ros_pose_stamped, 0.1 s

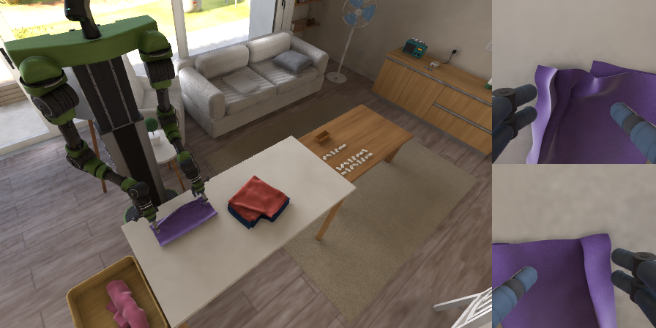R 403 -105 828, 8 -1 -100, -100 5 -8, 69, tips 0 -44 145, 12 43 147, -12 42 147. L 405 188 830, 8 1 -100, 99 7 8, 69, tips 0 43 146, 12 -42 147, -12 -42 147. Base. Camera 1217 -205 2140, -49 45 -75, 62 78 5
right_pose: {position: {x: 0.4032, y: -0.1052, z: 0.8284}, orientation: {x: -0.688, y: 0.725, z: -0.029, w: 0.025}}
right_gripper: {position: 0.0692}
right_thumb: {thumb_x: 0.0000, thumb_y: -0.0438, thumb_z: 0.1454}
right_index: {index_x: 0.0115, index_y: 0.0427, index_z: 0.1466}
right_middle: {middle_x: -0.0115, middle_y: 0.0423, middle_z: 0.1468}
left_pose: {position: {x: 0.4045, y: 0.1878, z: 0.8296}, orientation: {x: 0.681, y: 0.731, z: 0.030, w: 0.025}}
left_gripper: {position: 0.0687}
left_thumb: {thumb_x: 0.0000, thumb_y: 0.0434, thumb_z: 0.1457}
left_index: {index_x: 0.0115, index_y: -0.0424, index_z: 0.1469}
left_middle: {middle_x: -0.0115, middle_y: -0.0424, middle_z: 0.1467}
base: {forward: 0.0000, left: 0.0000, turn_left: 0.000}

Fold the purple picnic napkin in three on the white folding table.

right_pose: {position: {x: 0.4116, y: -0.1033, z: 0.8284}, orientation: {x: -0.687, y: 0.724, z: -0.052, w: 0.050}}
right_gripper: {position: 0.0696}
right_thumb: {thumb_x: 0.0000, thumb_y: -0.0439, thumb_z: 0.1453}
right_index: {index_x: 0.0115, index_y: 0.0426, index_z: 0.1465}
right_middle: {middle_x: -0.0115, middle_y: 0.0427, middle_z: 0.1468}
left_pose: {position: {x: 0.4141, y: 0.1867, z: 0.8290}, orientation: {x: 0.680, y: 0.730, z: 0.055, w: 0.048}}
left_gripper: {position: 0.0690}
left_thumb: {thumb_x: 0.0000, thumb_y: 0.0436, thumb_z: 0.1456}
left_index: {index_x: 0.0115, index_y: -0.0424, index_z: 0.1468}
left_middle: {middle_x: -0.0115, middle_y: -0.0426, middle_z: 0.1467}
base: {forward: 0.0001, left: -0.0002, turn_left: 0.000}
